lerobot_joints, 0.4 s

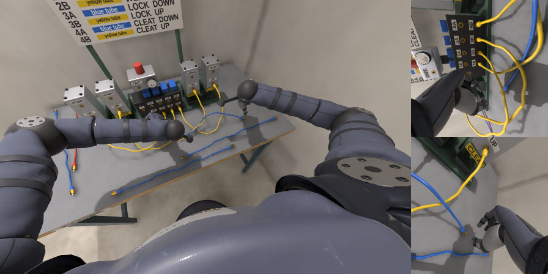R joints 48 58 -60 111 30 -89 52, 515 -354 82, -15 -33 -93, 97 -22 -8, 16, tips 15 25 124, 15 68 125, 6 44 75, -10 40 66, -21 39 59. L joints 79 14 -111 101 26 -106 63, 531 114 83, 17 75 -64, -97 22 0, 14, tips 15 -27 124, 15 -68 125, 6 -43 74, -10 -40 66, -22 -39 60. Torso joints 754. Base. Camera 115 -21 601, 50 -16 -85, -30 -95 0
{"right_j1.pos": 47.5, "right_j2.pos": 57.8, "right_j3.pos": -60.2, "right_j4.pos": 111.0, "right_j5.pos": 30.0, "right_j6.pos": -89.1, "right_j7.pos": 52.1, "right_grip.pos": 16, "right_thumb_x.pos": 14.5, "right_thumb_y.pos": 25.3, "right_thumb_z.pos": 124.3, "right_index_x.pos": 15.2, "right_index_y.pos": 68.0, "right_index_z.pos": 125.4, "right_middle_x.pos": 5.8, "right_middle_y.pos": 43.9, "right_middle_z.pos": 74.6, "right_ring_x.pos": -9.6, "right_ring_y.pos": 40.3, "right_ring_z.pos": 65.6, "right_little_x.pos": -21.4, "right_little_y.pos": 39.1, "right_little_z.pos": 59.4, "left_j1.pos": 78.6, "left_j2.pos": 14.4, "left_j3.pos": -110.7, "left_j4.pos": 101.0, "left_j5.pos": 26.1, "left_j6.pos": -105.9, "left_j7.pos": 62.7, "left_grip.pos": 15, "left_thumb_x.pos": 15.4, "left_thumb_y.pos": -26.5, "left_thumb_z.pos": 123.9, "left_index_x.pos": 15.0, "left_index_y.pos": -67.6, "left_index_z.pos": 125.3, "left_middle_x.pos": 6.3, "left_middle_y.pos": -43.3, "left_middle_z.pos": 74.2, "left_ring_x.pos": -10.0, "left_ring_y.pos": -40.1, "left_ring_z.pos": 66.1, "left_little_x.pos": -21.7, "left_little_y.pos": -39.1, "left_little_z.pos": 60.0, "t1.pos": 754.0, "forward.pos": 0.0, "left.pos": 0.0, "turn_left.pos": 0.0}

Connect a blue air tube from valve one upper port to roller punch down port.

{"right_j1.pos": 45.7, "right_j2.pos": 57.0, "right_j3.pos": -61.4, "right_j4.pos": 109.5, "right_j5.pos": 27.2, "right_j6.pos": -87.0, "right_j7.pos": 52.9, "right_grip.pos": 16, "right_thumb_x.pos": 14.7, "right_thumb_y.pos": 25.3, "right_thumb_z.pos": 124.3, "right_index_x.pos": 15.0, "right_index_y.pos": 68.3, "right_index_z.pos": 125.4, "right_middle_x.pos": 5.7, "right_middle_y.pos": 43.8, "right_middle_z.pos": 74.6, "right_ring_x.pos": -9.7, "right_ring_y.pos": 40.4, "right_ring_z.pos": 65.6, "right_little_x.pos": -21.5, "right_little_y.pos": 38.6, "right_little_z.pos": 59.5, "left_j1.pos": 76.9, "left_j2.pos": 13.8, "left_j3.pos": -112.8, "left_j4.pos": 98.4, "left_j5.pos": 24.9, "left_j6.pos": -103.7, "left_j7.pos": 65.0, "left_grip.pos": 14, "left_thumb_x.pos": 15.6, "left_thumb_y.pos": -27.3, "left_thumb_z.pos": 123.9, "left_index_x.pos": 14.8, "left_index_y.pos": -67.1, "left_index_z.pos": 125.2, "left_middle_x.pos": 6.2, "left_middle_y.pos": -43.7, "left_middle_z.pos": 73.9, "left_ring_x.pos": -10.1, "left_ring_y.pos": -40.2, "left_ring_z.pos": 65.7, "left_little_x.pos": -21.5, "left_little_y.pos": -39.1, "left_little_z.pos": 60.1, "t1.pos": 752.6, "forward.pos": -0.1, "left.pos": 0.0, "turn_left.pos": 0.0}
